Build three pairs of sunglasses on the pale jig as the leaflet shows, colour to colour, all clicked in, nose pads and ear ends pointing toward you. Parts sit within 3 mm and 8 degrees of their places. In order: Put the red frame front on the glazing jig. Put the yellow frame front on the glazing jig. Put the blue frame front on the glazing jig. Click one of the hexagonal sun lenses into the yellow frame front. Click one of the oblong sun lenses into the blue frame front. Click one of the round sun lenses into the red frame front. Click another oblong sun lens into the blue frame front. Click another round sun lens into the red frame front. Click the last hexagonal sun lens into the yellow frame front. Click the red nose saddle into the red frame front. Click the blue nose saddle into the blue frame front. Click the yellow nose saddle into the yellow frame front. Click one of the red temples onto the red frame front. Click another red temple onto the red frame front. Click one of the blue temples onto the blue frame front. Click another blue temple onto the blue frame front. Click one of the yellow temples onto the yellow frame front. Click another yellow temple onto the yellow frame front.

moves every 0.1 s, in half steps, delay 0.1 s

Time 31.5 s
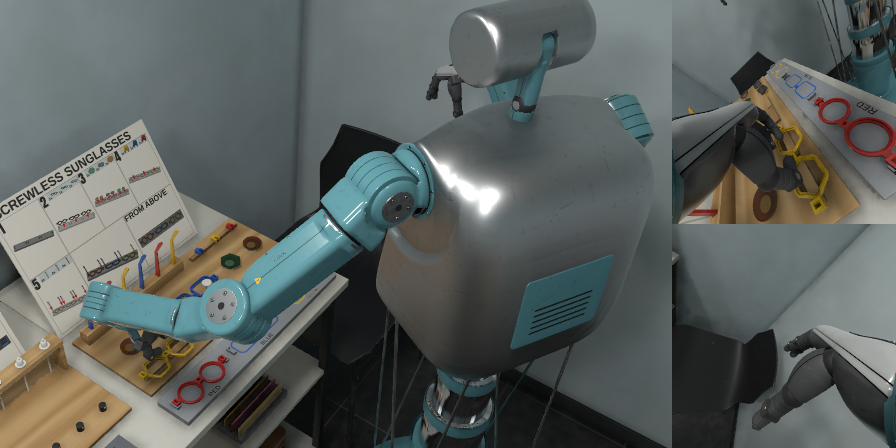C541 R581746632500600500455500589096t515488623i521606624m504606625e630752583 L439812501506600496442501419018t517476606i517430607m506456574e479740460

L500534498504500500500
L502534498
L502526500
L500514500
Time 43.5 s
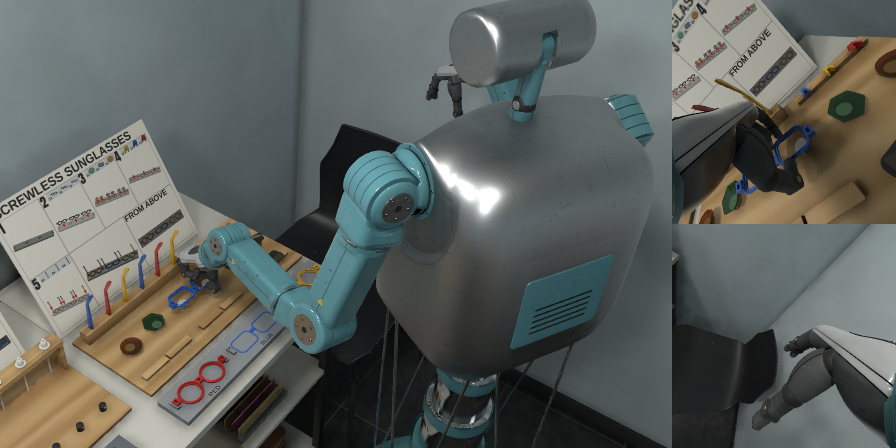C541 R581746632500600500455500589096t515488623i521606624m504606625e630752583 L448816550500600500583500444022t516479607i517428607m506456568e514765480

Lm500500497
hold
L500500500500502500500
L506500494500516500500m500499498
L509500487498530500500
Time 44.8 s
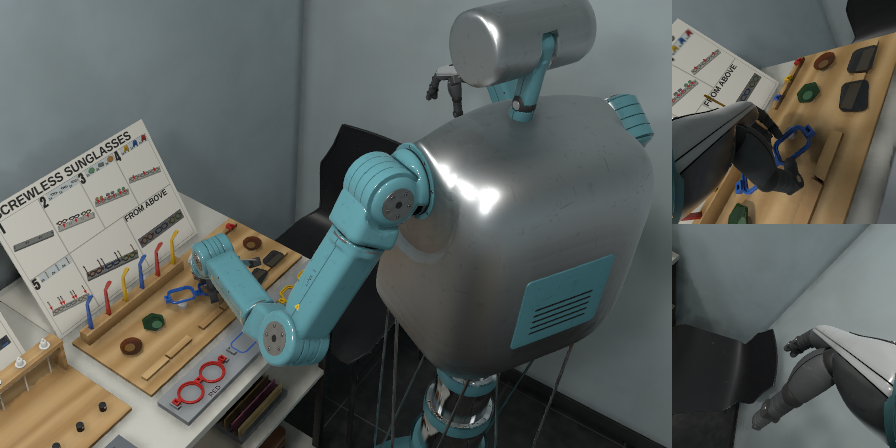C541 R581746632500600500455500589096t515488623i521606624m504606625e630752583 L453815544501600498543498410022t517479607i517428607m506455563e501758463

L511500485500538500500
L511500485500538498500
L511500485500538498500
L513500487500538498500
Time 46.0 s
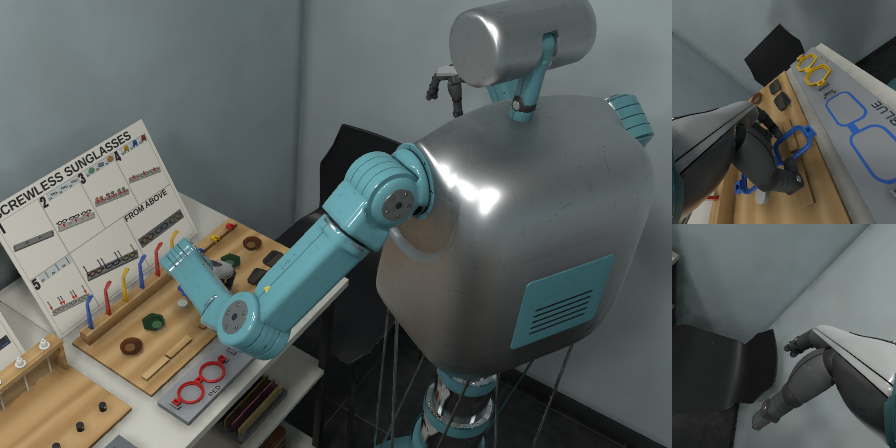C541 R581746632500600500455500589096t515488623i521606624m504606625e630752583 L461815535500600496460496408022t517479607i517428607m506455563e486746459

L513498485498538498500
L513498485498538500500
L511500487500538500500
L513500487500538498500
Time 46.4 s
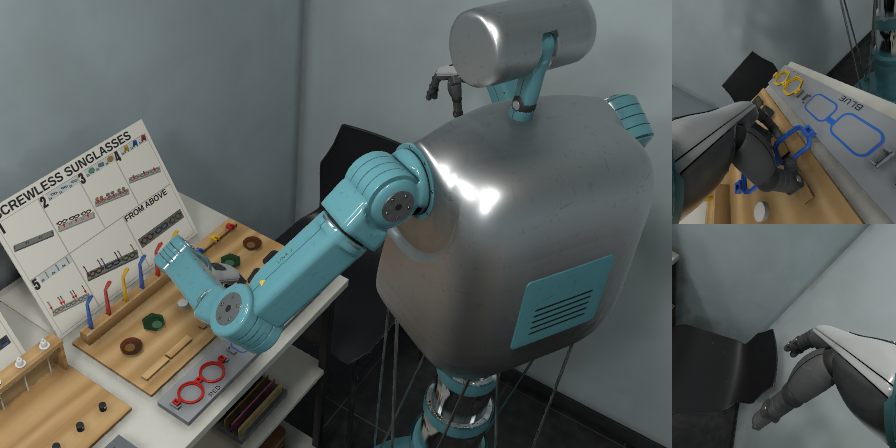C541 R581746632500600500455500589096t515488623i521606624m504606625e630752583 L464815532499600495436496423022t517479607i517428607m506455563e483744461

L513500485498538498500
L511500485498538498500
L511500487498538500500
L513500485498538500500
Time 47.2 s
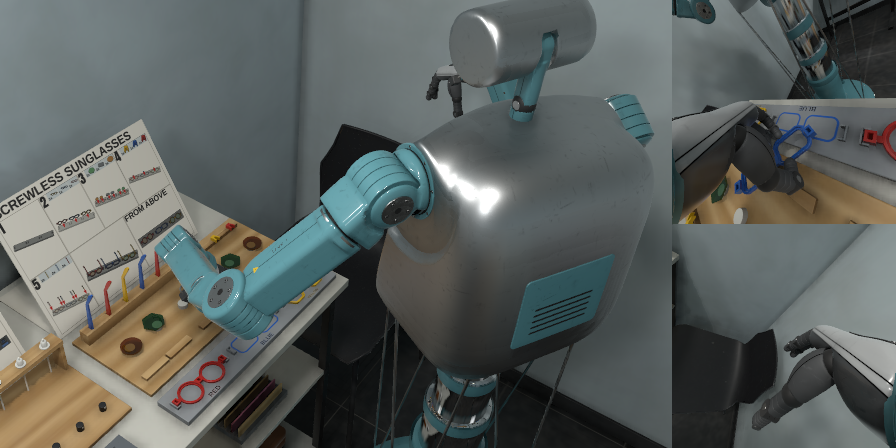C541 R581746632500600500455500589096t515488623i521606624m504606625e630752583 L469815525498600495405496469022t517479607i517428607m506455563e479743467

L513500487498538500500
L511500487500538498500
L513500485498538498500
L513500485498538500500
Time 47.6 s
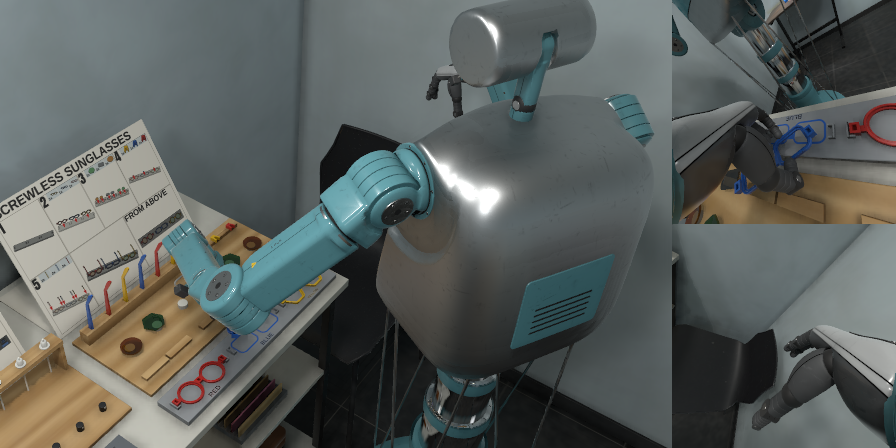C541 R581746632500600500455500589096t515488623i521606624m504606625e630752583 L472815523497600496400497497022t517479607i517428607m506455563e478742469

L511500485500538500500
L511500485500538498500t500490496i501509498
L513500485498538498500
L513500487498538500500
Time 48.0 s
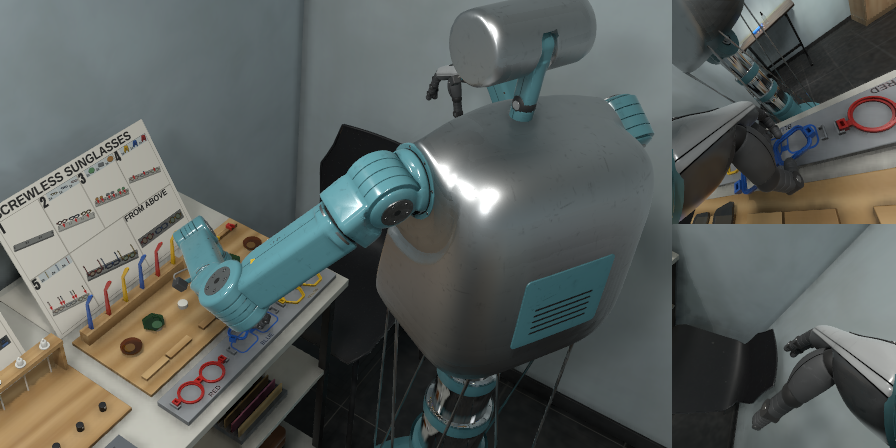C541 R581746632500600500455500589096t515488623i521606624m504606625e630752583 L474815519496600496403497526022t517479607i517428607m506455563e477742471

L511502487498538500500
L511504485498536498500
L509510489500524498500
L507516492500514500500
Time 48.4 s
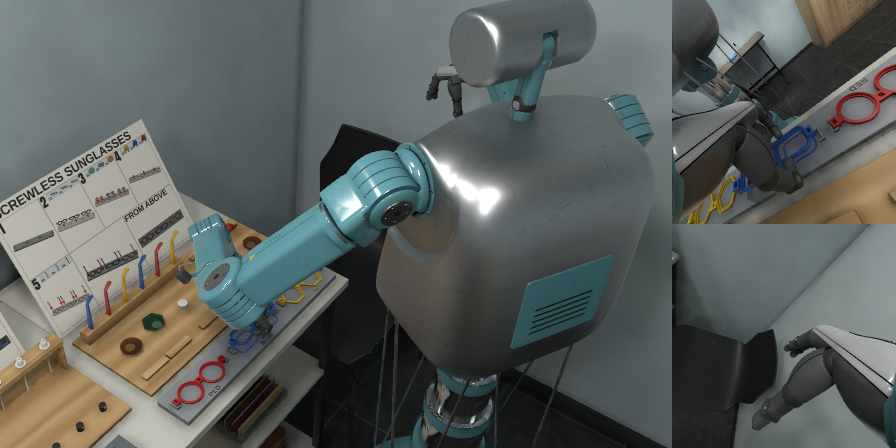C541 R581746632500600500455500589096t515488623i521606624m504606625e630752583 L477815516496600496414498551022t516478606i516427608m506455563e477742472

hold
L502506498
hold
L500500500
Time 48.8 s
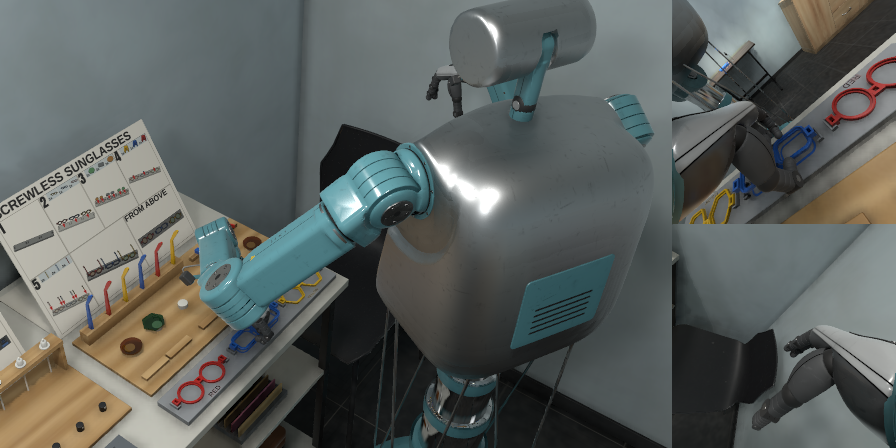C541 R581746632500600500455500589096t515488623i521606624m504606625e630752583 L478817515495600496418498557022t516478606i516427608m506455563e477742472

hold
L498500502498500500500
L498502502494498500500
L498504504492498500500
L498506502492500500500
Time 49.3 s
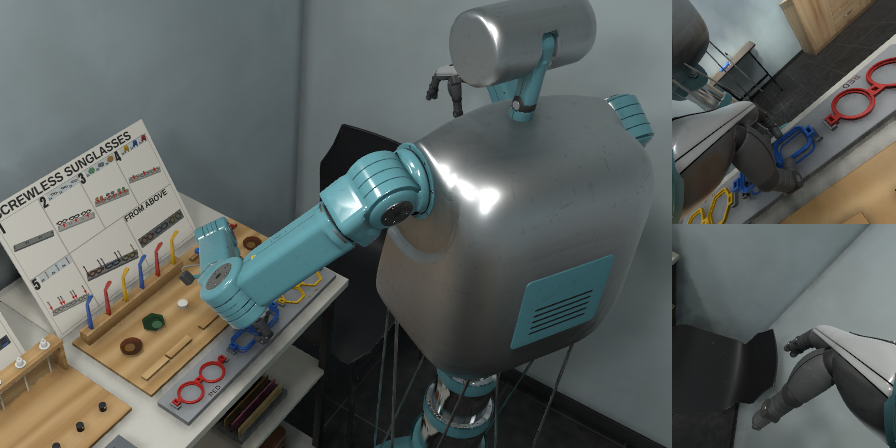C541 R581746632500600500455500589096t515488623i521606624m504606625e630752583 L478818515495600494417499556022t516478606i516427608m506455563e478743474

L498508502
L500510500
L500512500
L500512500
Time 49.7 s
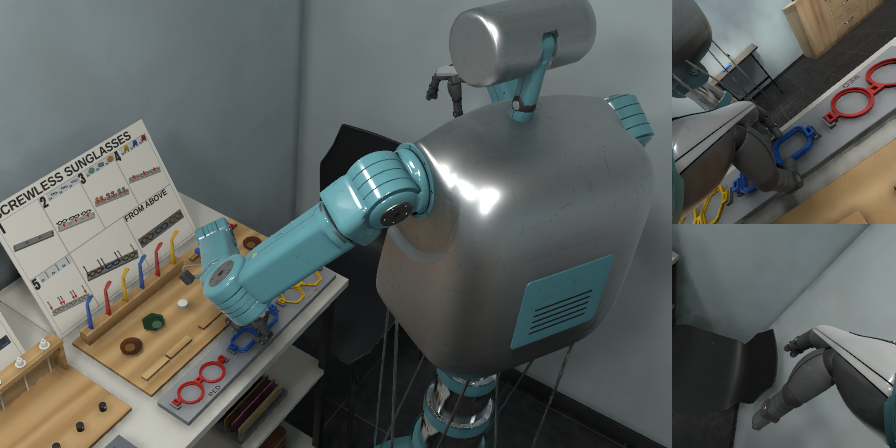C541 R581746632500600500455500589096t515488623i521606624m504606625e630752583 L477819516495599491417501556022t516478606i516427608m506455563e478744476

hold
L500502500
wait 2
Lt500495499i501505499
Lt499500500i500501500
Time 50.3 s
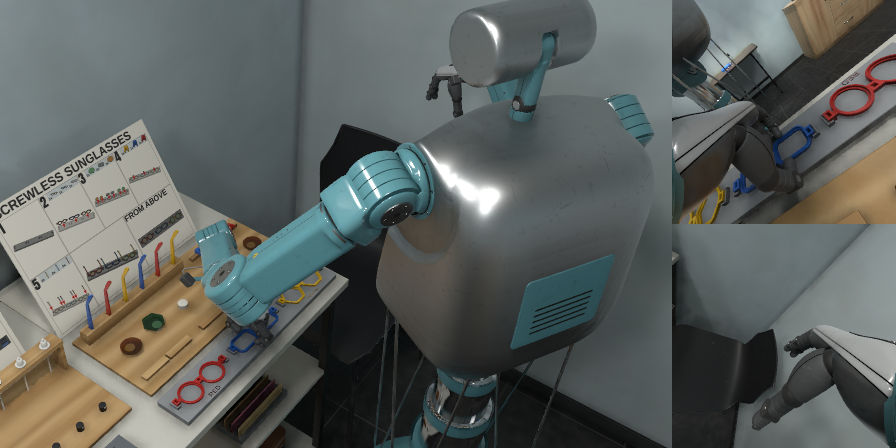C541 R581746632500600500455500589096t515488623i521606624m504606625e630752583 L477820516495599491417501556022t516478606i516427608m506455563e479744477

Lt500501500i500499500
Lt500502500i500498500
Lt500503500i500497500
Lt498503500i499497500
Lt499503500i499496500
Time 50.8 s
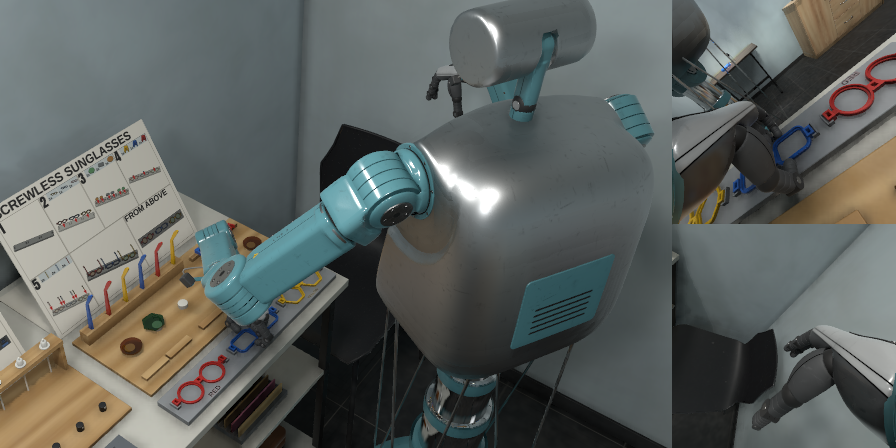C541 R581746632500600500455500589096t515488623i521606624m504606625e630752583 L477821516495599491417501556025t516481606i516425608m506455563e479745477

Lm500500501
hold
Lt501502500
L500494500
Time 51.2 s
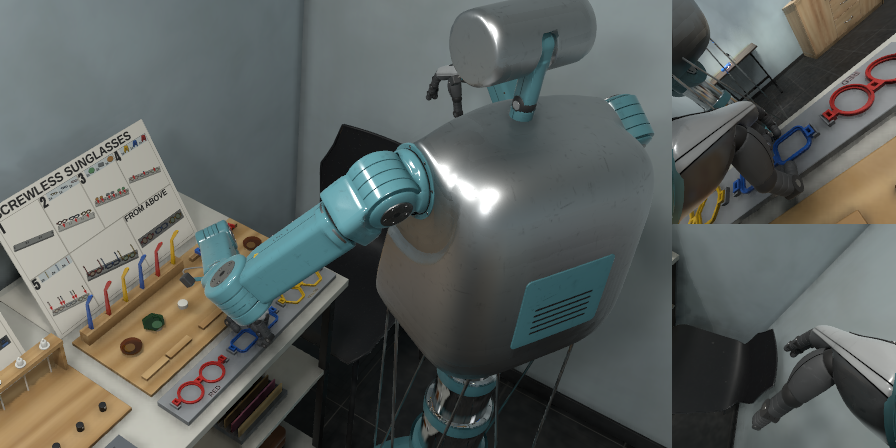C541 R581746632500600500455500589096t515488623i521606624m504606625e630752583 L477821516495599491417501556029t515483606i516421608m506455563e479745477

L498482500
L492474502500490500500t500501500i500501500m500501503
L484476503500476502500m500501507
L476482503502466502500m500501507
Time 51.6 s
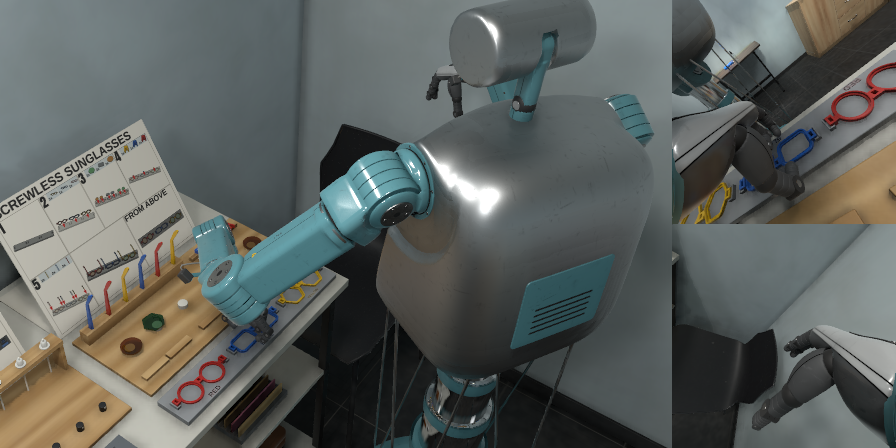C541 R581746632500600500455500589096t515488623i521606624m504606625e630752583 L476817516495599491415501552030t516484607i516421608m506456565e478743476

L470488504502462500500m500500506
L468492504502462500500i500500499m500500504
L468496504502464502500
L468496504502464502500
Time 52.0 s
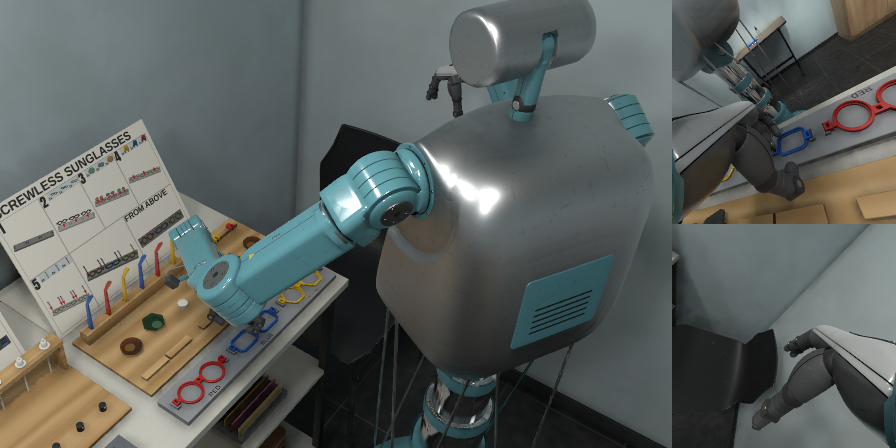C541 R581746632500600500455500589096t515488623i521606624m504606625e630752583 L470814517497600491404500527030t516484607i516422608m506457573e476741473

L466498504502462502500m500500501
L466498502502462502500
L468498504502464502500
L468496504502464502500
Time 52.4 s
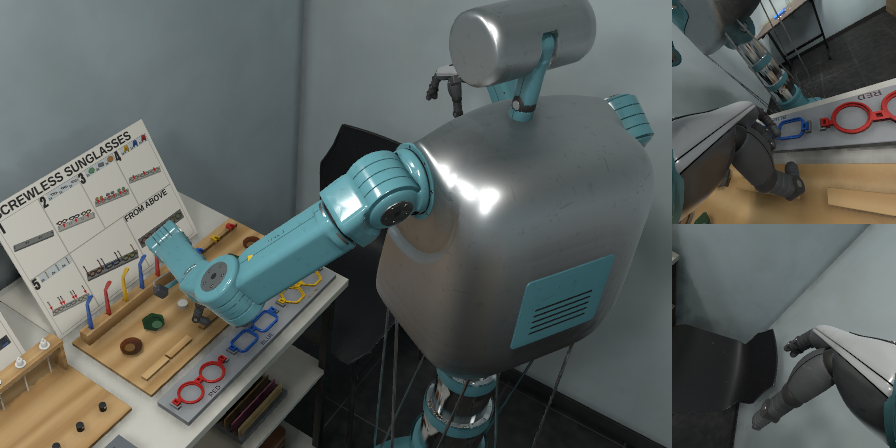C541 R581746632500600500455500589096t515488623i521606624m504606625e630752583 L463814518498600492400498499030t516484607i516422607m506457574e476740472

L468496504502462500500
L466498504502462502500
L468498504502464502500
L468496504502464502500
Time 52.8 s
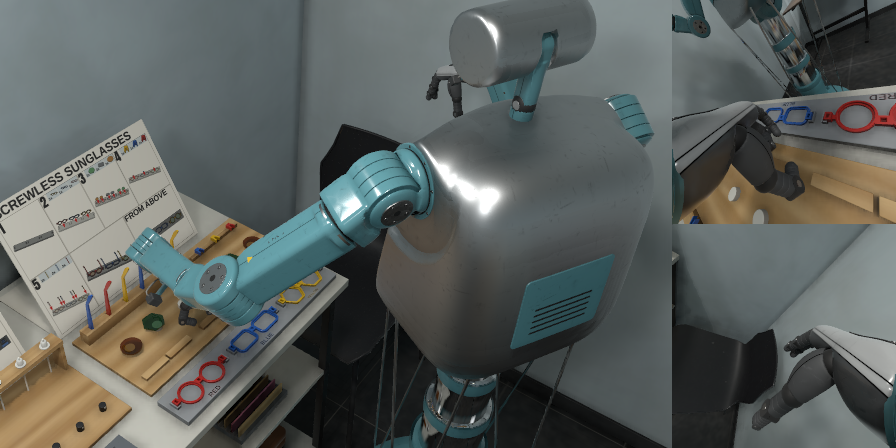C541 R581746632500600500455500589096t515488623i521606624m504606625e630752583 L456813519500600493404498472030t516484607i516422607m506457574e475739471

L468496504502464502500
L468498502502464502500
L468498504502462502500
L468496504502462502500
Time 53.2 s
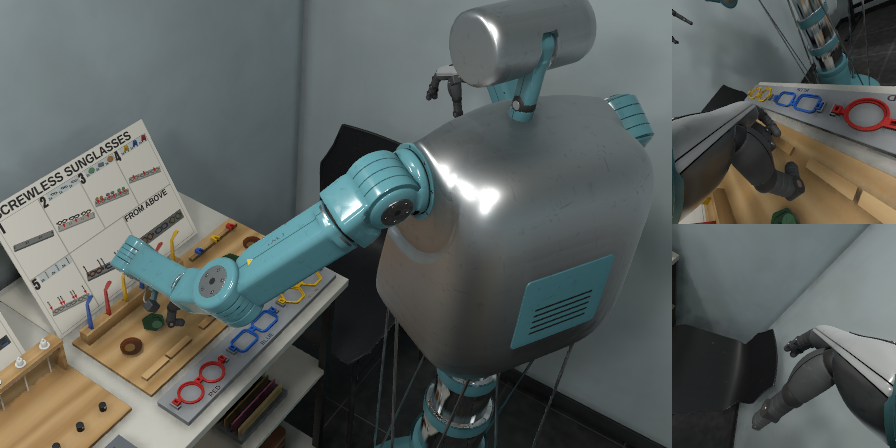C541 R581746632500600500455500589096t515488623i521606624m504606625e630752583 L450812519500600494413497451030t516484607i516422607m506457574e475739470

L468496504502464502500
L468498504502464502500
L468498504502462502500
L468498502502462502500
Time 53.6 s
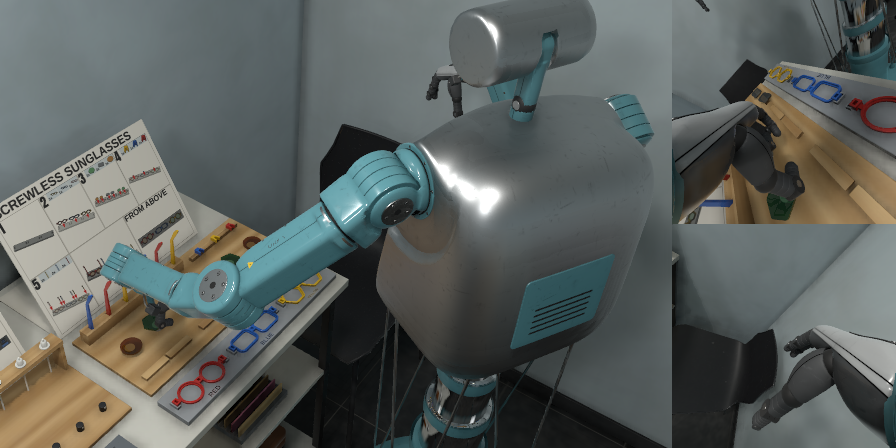C541 R581746632500600500455500589096t515488623i521606624m504606625e630752583 L443812520501600496433498426030t516484607i516422607m506457574e475739468

L466496502502464502500
L466496504502464502500
L468498504502464502500
L470498504502462502500
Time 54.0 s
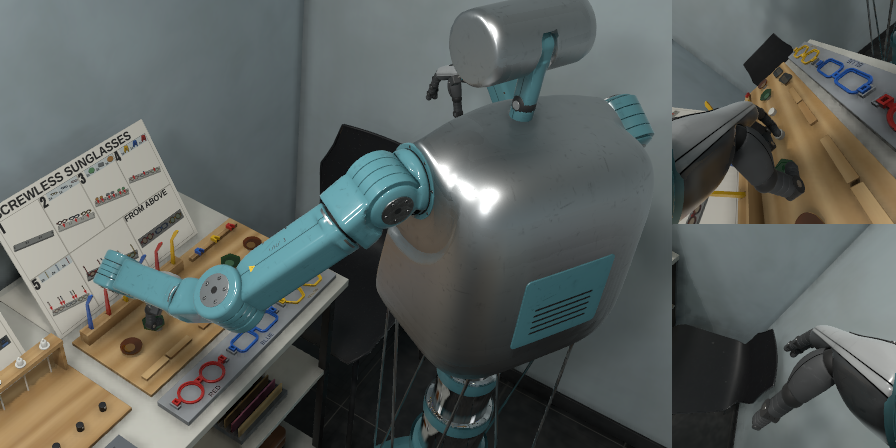C541 R581746632500600500455500589096t515488623i521606624m504606625e630752583 L436811521501600498455498411030t516484607i516422607m506457574e476739466

L468498504502462502500
L472502504502468502500
L478510503502478502500
L486512501502486500500
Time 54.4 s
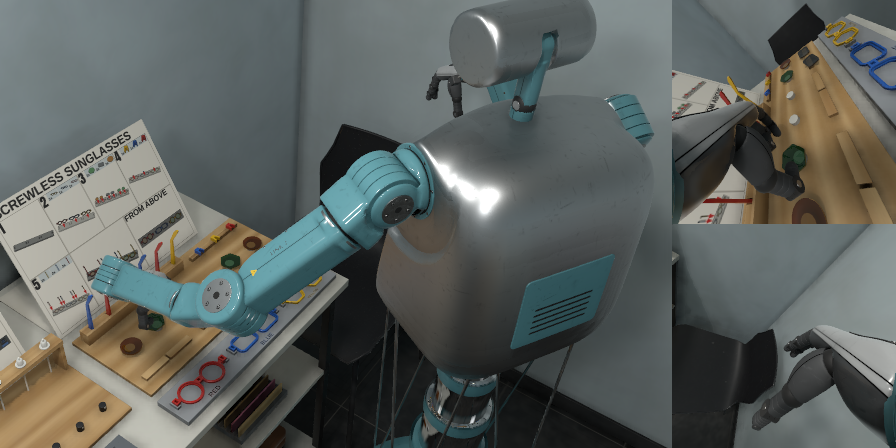C541 R581746632500600500455500589096t515488623i521606624m504606625e630752583 L429811522501600499479499402030t516484607i516422607m506457574e477739464

L494506500500494500500
L498500500
hold
hold
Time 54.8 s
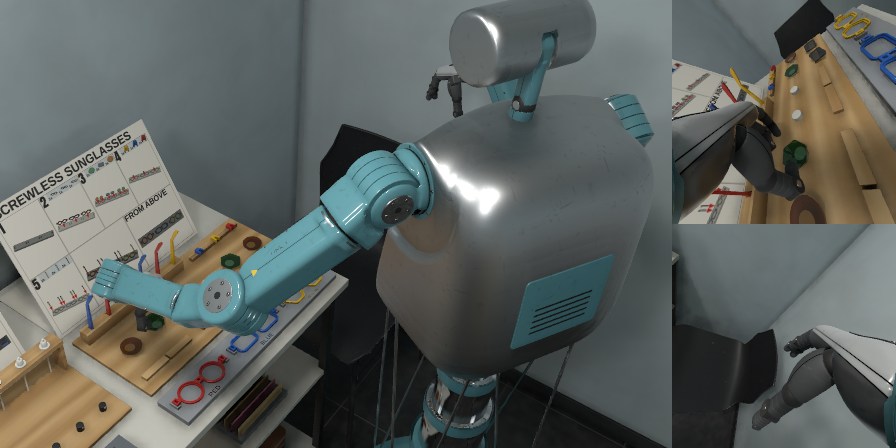C541 R581746632500600500455500589096t515488623i521606624m504606625e630752583 L428812522501600499483500401030t516484607i516422607m506457574e477740465

L498516500500500502500t500501501i500499501
L498532500
L500534500502500502500
L500524500
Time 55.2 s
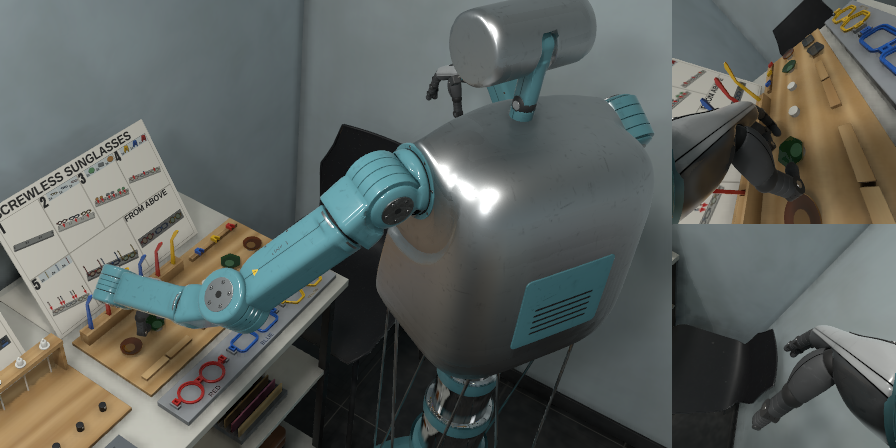C541 R581746632500600500455500589096t515488623i521606624m504606625e630752583 L428817522500600500483500401031t516485608i516421608m506457574e478741467

L500512500
hold
hold
hold
Lt501495498i501505499
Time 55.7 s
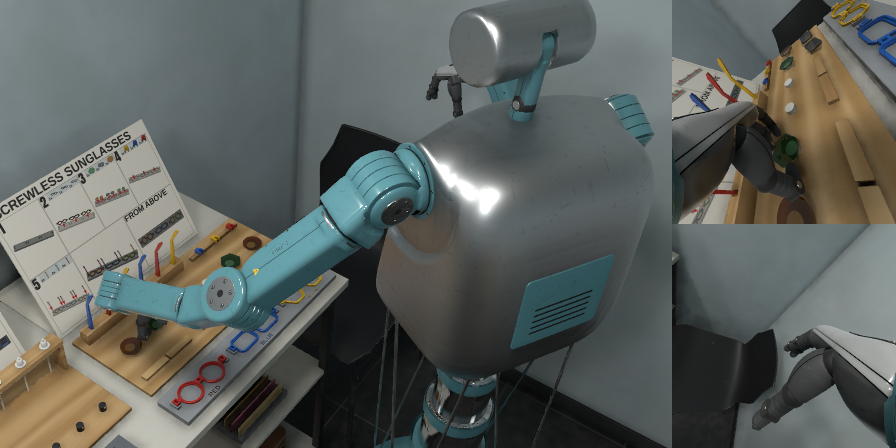C541 R581746632500600500455500589096t515488623i521606624m504606625e630752583 L428819522499600500483500401031t516485608i516421608m506457574e478742469

hold
Lt500496499
Lt500496500i500505500
hold
Lt500500501i499500500
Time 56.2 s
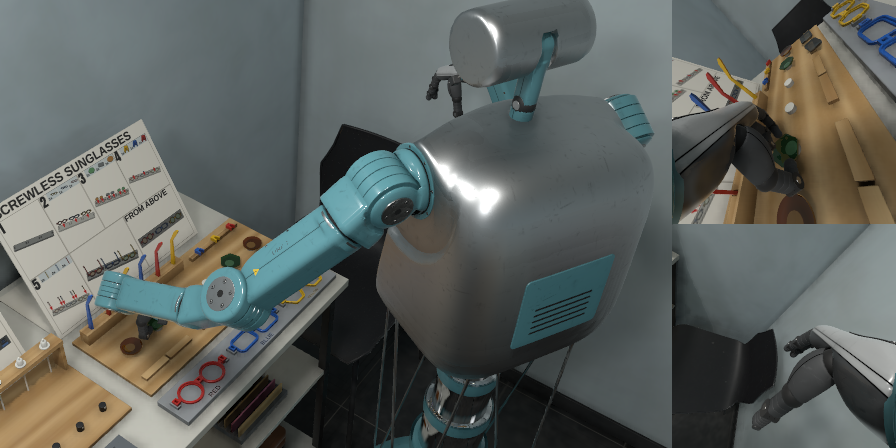C541 R581746632500600500455500589096t515488623i521606624m504606625e630752583 L428819522499600500483500401023t516480606i517426607m506457574e478742469

Lt500499499i500502499m500500499
Lt500498499i501503499m500500497
L498498500
L500488500t500496499i501504499m500500497
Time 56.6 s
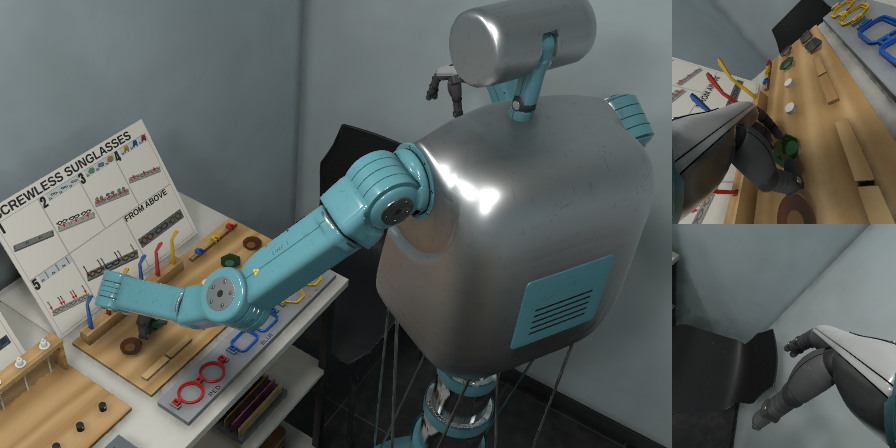C541 R581746632500600500455500589096t515488623i521606624m504606625e630752583 L428819522499600500483500401023t516480607i517427607m506456573e478742469

L500478500m500500497
L500472500m500500497
L500478498i500505499m500500497
L500488500
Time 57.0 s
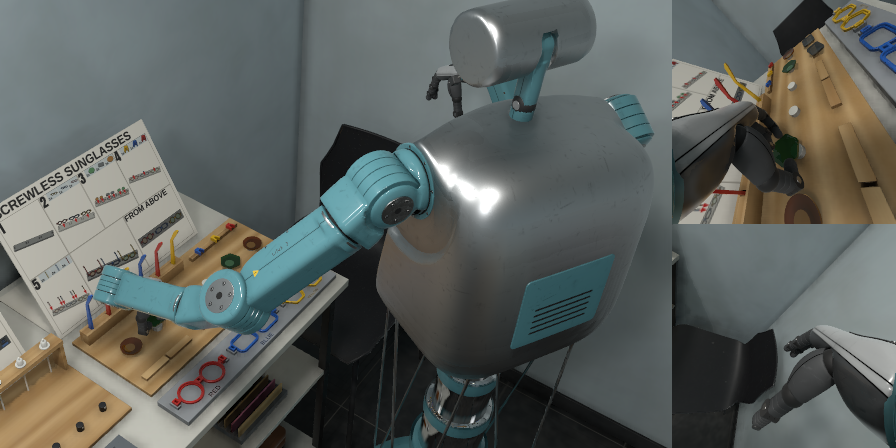C541 R581746632500600500455500589096t515488623i521606624m504606625e630752583 L428815522499600500483500401023t516480607i517427607m506456569e478741466

Lm500500497
L500500500
hold
hold
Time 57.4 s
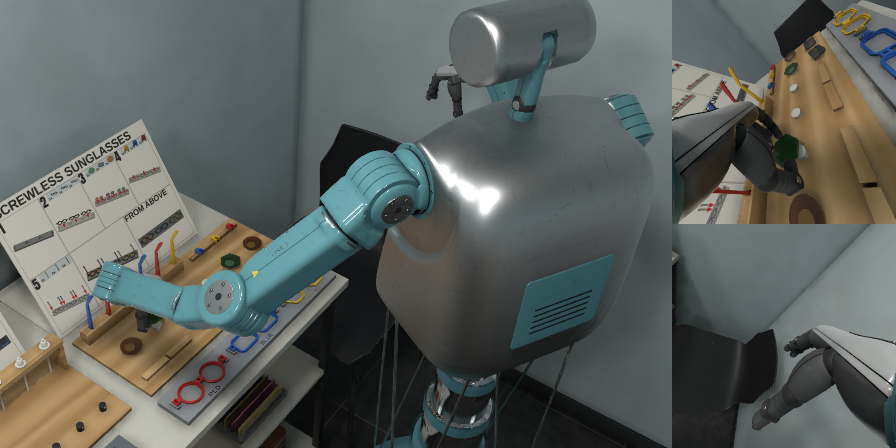C541 R581746632500600500455500589096t515488623i521606624m504606625e630752583 L428813522499600500483500401023t516480607i516427608m506456565e478741465

L521500509500498500500
L547500517
L574500525500496500500
L592500532500496498500
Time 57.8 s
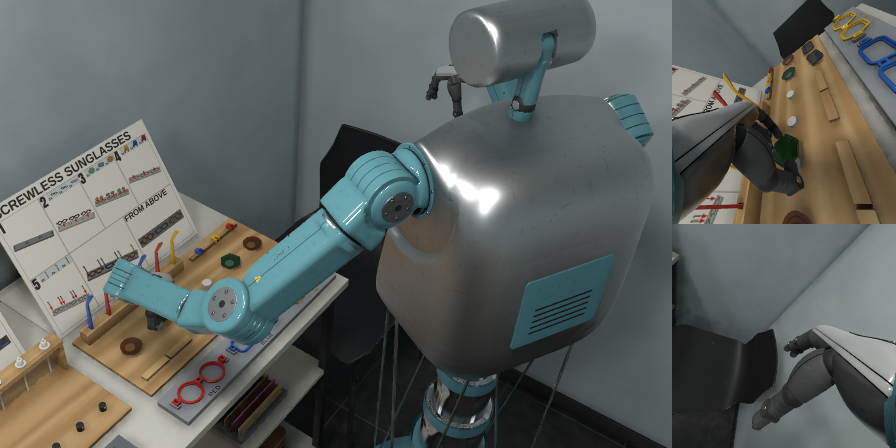C541 R581746632500600500455500589096t515488623i521606624m504606625e630752583 L434813524499600500484500401023t516480607i516427608m506456565e480741462

L603502538500496498500
L603502538502496498500
L603500538502496498500
L603500538502496498500
